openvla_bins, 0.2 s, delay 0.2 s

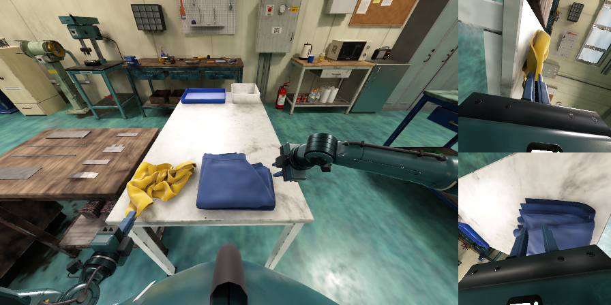R 171 62 551, -21 33 92, 0 94 -34, 28. L -314 207 495, 0 -51 86, 0 -86 -51, 3. Base. Head 0 40. Camera 517, 0 -77 -64

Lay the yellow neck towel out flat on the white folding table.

128 128 128 128 128 128 65 129 106 126 118 128 128 0 128 128 128 128 128
